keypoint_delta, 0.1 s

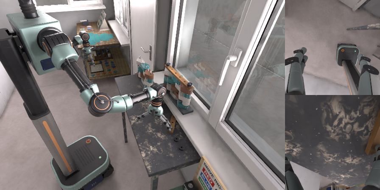R 64 773 671, -7 98 -19, 93 -1 -36, 126, tips 0 -102 126, 12 102 128, -12 101 129. L -478 713 1378, 0 100 0, 65 0 -76, 126, tips 0 75 145, 12 -74 147, -12 -74 147. Base. Camera 782, 0 62 78, 100 0 0

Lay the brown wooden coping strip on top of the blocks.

R492502493498499511489501490t500500500i500499501m500501499 L500500500 B500500500
